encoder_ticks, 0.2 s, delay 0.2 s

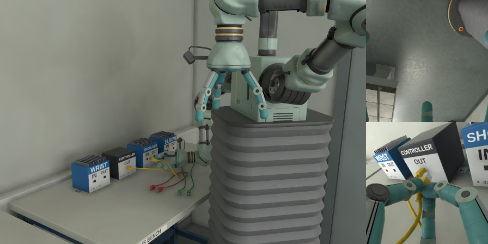R joints 21 66 -105 94 71 107 82, 353 -465 78, 99 -11 -3, -9 -59 -80, 4, tips 0 -14 146, 2 1 141, -11 9 146. L joints 8 121 9 119 -90 109 -96, 299 412 484, 0 0 -100, 0 -100 0, 142, tips 0 82 147, 71 -41 147, -71 -41 147. Torso joints 487. Base. Camera 537 1131 627, -19 -96 -22, -98 19 1
2281,2798,859,3117,2855,3264,2982,4,0,-14,146,2,1,141,-11,9,146,2142,3422,2154,3404,1027,3290,959,142,0,82,147,71,-41,147,-71,-41,147,487,0,0,2048

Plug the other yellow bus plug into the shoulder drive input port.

2302,2798,838,3069,3024,3250,3212,16,0,10,132,-16,-9,126,16,-10,124,2141,3421,2154,3404,1026,3288,961,142,0,82,147,71,-41,147,-71,-41,147,487,0,0,2048
